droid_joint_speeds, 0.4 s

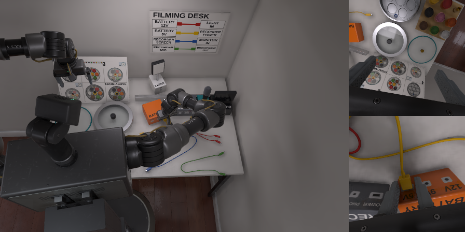R joints 54 60 -83 102 -56 -26 108, 455 -398 56, 20 5 -98, -23 97 0, 29. L joints 131 2 -106 98 -69 39 -172, 457 10 474, 0 0 -100, 0 100 0, 110. Torso joints 941. Base. Camera -265 -220 1381, 47 -16 -87, -18 -98 8

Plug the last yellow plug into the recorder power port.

[0.18, 0.05, -0.01, 0.48, -0.36, -0.18, -0.14, 0.79, 0.00, 0.00, 0.00, 0.00, 0.00, 0.00, 0.00, 0.00, 0.000, 0.000, 0.000, 0.000]
